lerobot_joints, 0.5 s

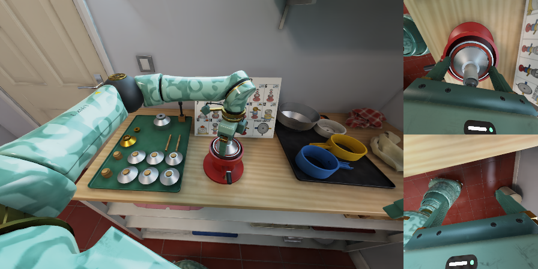R joints 95 71 -72 119 -131 132 -21, 400 -340 216, 0 0 -100, 37 -93 0, 110. L joints 98 23 -90 91 -125 110 118, 498 77 144, 0 0 -100, 100 -9 0, 88. Torso joints 327. Base. Head 23 43. Camera 147 32 508, 67 28 -68, 39 -92 0
{"right_j1.pos": 95.4, "right_j2.pos": 71.3, "right_j3.pos": -72.3, "right_j4.pos": 118.7, "right_j5.pos": -130.8, "right_j6.pos": 131.5, "right_j7.pos": -21.3, "right_grip.pos": 100, "left_j1.pos": 98.2, "left_j2.pos": 22.6, "left_j3.pos": -90.1, "left_j4.pos": 91.2, "left_j5.pos": -124.7, "left_j6.pos": 109.8, "left_j7.pos": 118.1, "left_grip.pos": 80, "t1.pos": 327.1, "forward.pos": 0.0, "left.pos": 0.0, "turn_left.pos": 0.0, "pan.pos": 22.7, "tilt.pos": 43.0}

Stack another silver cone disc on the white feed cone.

{"right_j1.pos": 95.4, "right_j2.pos": 71.2, "right_j3.pos": -72.3, "right_j4.pos": 118.8, "right_j5.pos": -130.8, "right_j6.pos": 131.6, "right_j7.pos": -21.2, "right_grip.pos": 100, "left_j1.pos": 101.4, "left_j2.pos": 29.2, "left_j3.pos": -89.8, "left_j4.pos": 96.2, "left_j5.pos": -123.0, "left_j6.pos": 111.9, "left_j7.pos": 114.6, "left_grip.pos": 80, "t1.pos": 327.1, "forward.pos": 0.1, "left.pos": 0.2, "turn_left.pos": 0.0, "pan.pos": 22.7, "tilt.pos": 43.0}
